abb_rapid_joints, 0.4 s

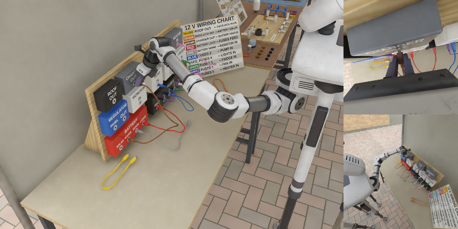R joints -62 103 70 83 95 86 158, 857 196 321, 49 7 -87, 0 -100 -8, 16. Torso joints 657. Base. Camera 145 1166 1051, 39 -69 -61, -88 -46 -4
MoveAbsJ [-62.1,102.6,69.7,83.3,95.2,85.9,158.1], vmax, fine, tool0;
g_MoveTo 15.5;
Set_torso [657.2];
Set_base [0.0,0.0,0.0];

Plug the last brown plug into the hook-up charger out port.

MoveAbsJ [-61.5,102.7,70.1,82.2,95.6,85.5,158.4], vmax, fine, tool0;
g_MoveTo 0.0;
Set_base [0.1,0.0,0.0];
